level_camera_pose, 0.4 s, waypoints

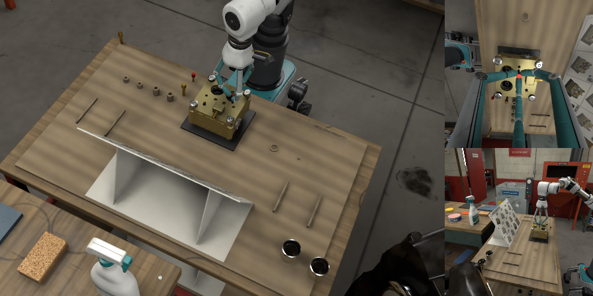R 103 1086 918, 1 100 0, -77 0 -63, 8, tips 0 -10 199, 9 5 199, -10 5 199. Base. Camera 1250, 5 83 56, 100 -7 0
R526772479501600500423500437008t500500500i500500500m500500500 B500500500

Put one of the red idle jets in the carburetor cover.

R526773478499600498423498437000t500506498i493496497m508495497
